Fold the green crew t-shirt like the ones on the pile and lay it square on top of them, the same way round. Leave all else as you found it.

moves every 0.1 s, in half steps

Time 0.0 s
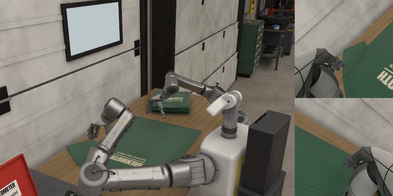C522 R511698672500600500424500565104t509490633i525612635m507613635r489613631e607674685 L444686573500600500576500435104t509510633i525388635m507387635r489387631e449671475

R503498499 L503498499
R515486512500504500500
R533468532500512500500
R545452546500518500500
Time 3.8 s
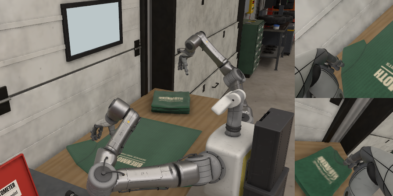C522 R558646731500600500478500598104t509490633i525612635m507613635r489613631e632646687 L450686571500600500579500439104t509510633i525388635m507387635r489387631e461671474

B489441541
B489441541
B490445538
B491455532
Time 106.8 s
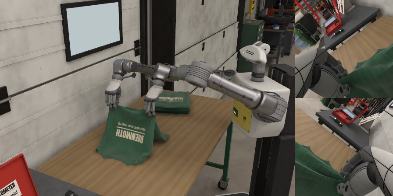C522 R453671644500600500456500410007t517539634i525562636m506563635r489560632e533645713 L503671620501600501544499590006t517458633i525437635m507435635r488440631e557601566

R503482499t501516494m500495498r500497499 L503482497t501488496e508482507
R503488499t501516494 Lt501488496
Rt501516495 Lt501488496
Rt501516495 Lt501488495
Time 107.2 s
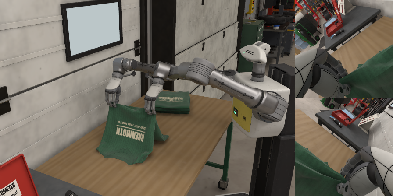C522 R453669644500600500456500410007t517539634i524562635m507562635r489559632e533643713 L503669619501600501544499590006t517458633i525437635m507435635r488440631e558598567

Rt501516495 Lt501488495
Rt501516494 Lt501488495
Rt501516494i499489496 Lt501488496
Rt501516494 Lt501488496
Rt501516494 Lt501488496
Rt501516494 Lt501488496
Rt501516494 Lt501488496
Rt501516494 Lt501488495
R504492500t501516494e498490495 L503492499t501488495
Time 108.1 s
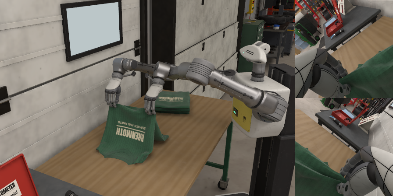C522 R453669644500600500456500410007t517539634i525562635m507562635r489559632e533643713 L503669619501600501544499590006t517458633i525437635m507435635r488440631e558598567

R504482500t501516494e498480493 L503482499t501488495e499490504
R504468500t501516494e497470490 L503470497t501488496e497478501
R505460498t501516494e495464490 L503460497t501488496e497468501
R503450497t501516494e496456488 L503450497t501488496e497460501
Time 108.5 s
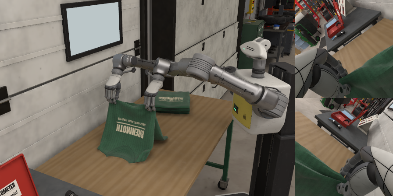C522 R453663644500600500456500410007t517539634i525562635m507562635r489559632e533637713 L502663619501600501544499590006t517458633i525437635m507435635r488440631e558593567

R503442497t501516494e496450488 L503440499t501488496e499456502
R503446499t501516494e496452488 L503444499t501488496e499458504
R504452500t501516494e497456490 L503452499t501488496e499462504
R504458500t501516494e497460490 L503460499t501488495e497466503
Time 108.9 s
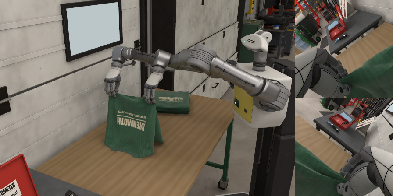C522 R453652644500600500456500410007t517539634i525562635m507562635r489559632e533627713 L502652619501600501544499590006t517458633i525437635m507435635r488440631e558583567

R503456499t501516494e497460490 L503458499t501488495e497464503
R503454499t501516494e496458488 L503454497t501488495e497462501
R503456497t501517494e495458490 L505456498t501488496e497462501
R505454498t501517494e497458490 L505456498t501488496e497462503
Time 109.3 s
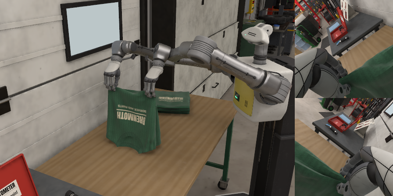C522 R453644644500600500456500410007t517539634i525562635m507562635r489559632e533619713 L503644619501600501544499590006t517458633i525437635m507435635r488440631e558575567

R505454498t501516494e497458490 L503454499t501488496e497462503
R504454500t501516494e497458490 L503454499t501488496e497462503
R503452499t501516494e496456488 L503452499t501488496e497462503
R503454499t501516494e496456488 L503454497t501488495e497462501
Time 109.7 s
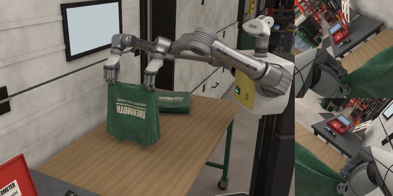C522 R452634644500600500456500410007t517539634i525562635m507562635r489559632e533610713 L502634620501600501544499590006t517458633i525437635m507435635r488440631e558565567

R505454498t501516494e495458490 L503456497t501488495e497464501
R505456498t501516494e497460490 L503458497t501488495e497466503
R504456500t501517494e495460490 L503456499t501488496e497466503
R503458499t501517494e495460490 L504458500t501488496e497466503
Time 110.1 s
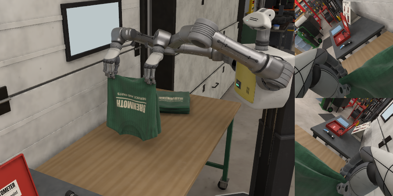C522 R453626645500600500456500410007t517539634i525562635m507562635r489559632e533601713 L502626619501600501544499590006t517458633i525437635m507435635r488440631e558557567

R503464499t501516494e497464490 L505464498t501488496e495468502
R503474497t501516494e497470490 L503476497t501488496e493476502
R505486498t501516494 L503488497t501488496
Rt501517494 L503496499t501488496
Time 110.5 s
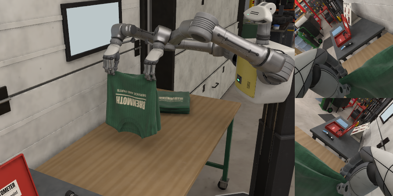C522 R453622644500600500456500410007t517539634i525562635m507562635r489559632e533595713 L502622619501600501544499590006t517458633i525437635m507435635r488440631e558551567

Rt501517494 Lt501488495
Rt501516494 Lt501488495
Rt501516494 Lt501488495
Rt501516494 Lt501488496
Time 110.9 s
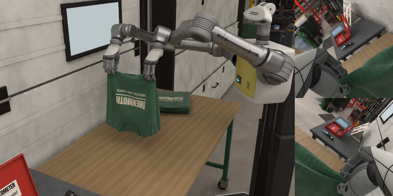C522 R453622645500600500456500410007t517539634i525562635m507562635r489559632e533595713 L502622620501600501544499590006t517458633i525437635m507435635r488440631e558551567

Rt501517494 Lt501488496
Rt501517494 Lt501488496
Rt501516494 Lt501488496
Rt501516494 Lt501488496
Rt501516494 Lt501488495
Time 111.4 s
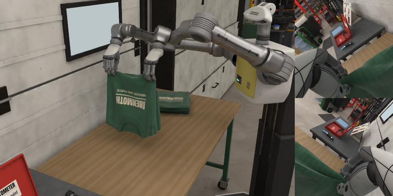C522 R453622645500600500456500410007t517539634i525562635m507562635r489559632e533595713 L502622620501600501544499590006t517458633i525437635m507435635r488440631e558551567

Rt501517494 Lt501488495
Rt501517494 Lt501488495
Rt501516494 Lt501488496
Rt501516494 Lt501488496
Rt501516494 Lt501488496
Rt501517494 Lt501488496
Rt501517494 Lt501488496
Rt501516494 Lt501488496
Rt501516494 Lt501488495
Rt501516494 Lt501488495
Rt501517494 Lt501488495
Rt501517494 Lt501488496
Rt501516494 L504498495499502502500t501488496
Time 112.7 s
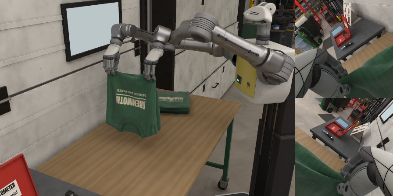C522 R453622645500600500456500410007t517539634i525562635m507562635r489559632e533595713 L502622620501600501544499590006t517458633i525437635m507435635r488440631e558551567

R508496495500502500500t501516494 L503498491499504502500t501488496
R512496492500506500500t501516494 L503498486499508502500t501488496
R514498490500508500500t501517494 L503498482500508500500t501488496
R514498492500510500500t501517494 L502496477500510500500t501488496
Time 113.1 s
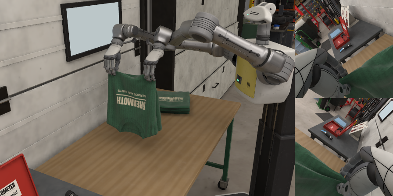C522 R454622643500600500452500412007t517539634i525562635m507562635r489559632e534595714 L502622617500600500548500588006t517458633i525437635m507435635r488440631e558550564

R514496492500510500500t501517494 L503496474500510500500t501488495
R516496491500512500500t501516494 L504498472500512500500t501488495
R518496492500512500500t501516494 L503498469500514500500t501488495
R518496492500514500500t501517494 L504498467500514500500t501488496
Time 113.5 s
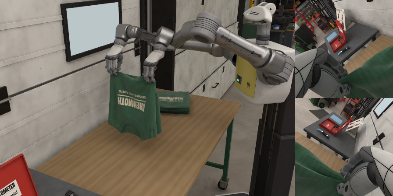C522 R457622642500600500445500417007t517539634i525562635m507562635r489559632e535596717 L502622611500600500556500583006t517458633i525437635m507435635r488440631e559550557

R521496491500516500500t501517494 L505496463500514500500t501488496
R523498489500516500500t501517494 L503496463500516500500t501488496
R524498488500516500500t501517494 L502496460500518500500t501488496
R523496485500518500500t501516494 L502498460502518501500t501488496
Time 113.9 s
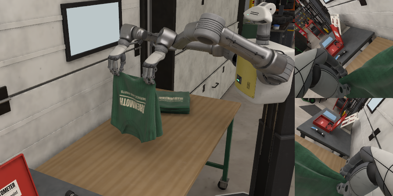C522 R461622640500600500435500424007t517539634i525562635m507562635r489559632e536596720 L502621604500600500566500575006t517458633i525437635m507435635r488440631e561549548

R523496485500518500500t501516494 L502498460502518501500t501488496e513500454
R525496486500518500500t501516495 L502498460500518500500t501488495
R527498484500520500500t501517495 L501496458500520500500t501488495
R530496483502520501500t501517495 L499496457500520500500t501488495
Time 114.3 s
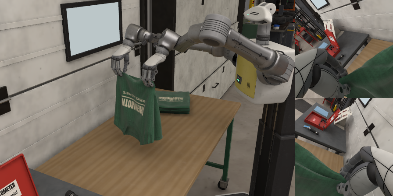C522 R465622637500600500425500434006t517539634i525561635m507562635r489559632e536596721 L501621596500600500576500566006t517458633i525437635m507435635r488440631e564549537

R530496481502520501500t502517494 L498496454500520500500t501488496
R531494480500522500500t502517494r500497499 L498498454500522500500t501488496
R533496480500522500500t502517494 L498496454502522501500t501488496
R534498478500522500500t502517494 L497496456502522501500t501488496m500505498
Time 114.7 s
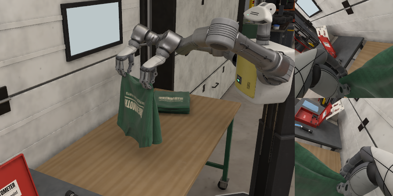C522 R471621634500600500416500446006t517539634i525562635m507562635r489558632e536596721 L500621586500600500585500553005t517458633i525437635m507435635r488440631e568551526

R534498478501522498500t502517494 L497498456500522500500t501488496
R534496476501522498500t502517494 L494498457499524502500t501488495
R534496476500522500500t502517494 L494496457499524502500t501488495r500501500e523510455
R535498475500522500500t502517494 L494496457500522500500t501488495e524510458
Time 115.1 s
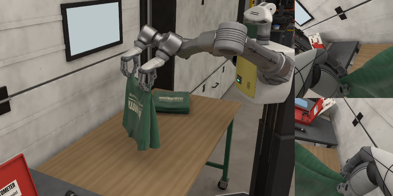C522 R478621629500600500408500461006t517540634i525561635m507562635r489558632e535595719 L498621578500600499592501538005t517457633i525437635m507435635r488441631e573553516

R535496475500524500500t502517494 L494498457502522501500t501488496e524512460
R535496475502524501500t502517494 L494498459502522501500t501488496
R536496473502522501500t502517494 L493496461500522500500t501488496
R538498473501522498500t502517494e489488466 L492498463500522500500t501488496
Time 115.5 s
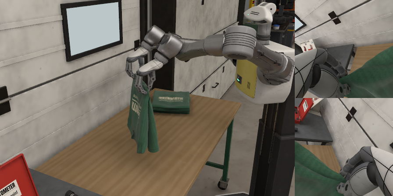C522 R484621623500600500403500477006t517540634i525561635m507562635r489558632e533594714 L496621569500600500597500523005t517457633i525437635m507435635r488441631e578555508

R537498475501522498500t502517494e489488466 L494498464500524500500t501488495
R538496473500522500500t502517494 L494496466502522501500t501488495
R536494471500522500500t502517494 L493494467501522503500t501488495i499509497
R536496471502522501500t502517494 L494498470500522500500t501488496
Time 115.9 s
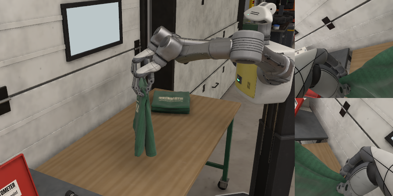C522 R491620618500600500400500493006t517540634i525561635m507562635r489557632e531592707 L494621562500600500600500507005t517457633i525437635m507435635r488441631e583557501

R534498472502520501500t502517494 L494496470500520500500t501488496
R531498473500520500500t502517494e493476461 L495496475500520500500t501488496
R531498475501520498500t502517494e496460464 L495498475500520500500t501488496
R531496475501520498500t502517494e499450463 L496496477500520500500t501488495
